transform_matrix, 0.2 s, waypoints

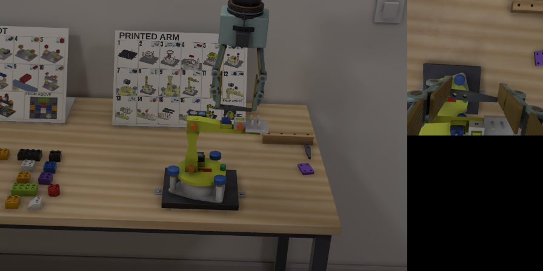R 734 -448 1045, 3 -1 -100, -100 8 -3, 83. Base. Camera 836 1162 1813, -1 -88 -48, -100 -1 4
matrix: -0.083 -0.996 0.027 0.734 -0.996 0.083 -0.012 -0.448 0.009 -0.028 -1.000 1.045; gripper: 0.083
base: 0.000 0.000 0.000

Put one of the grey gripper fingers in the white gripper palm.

matrix: -0.033 -0.999 0.018 0.692 -0.999 0.034 0.010 -0.418 -0.010 -0.018 -1.000 1.073; gripper: 0.070
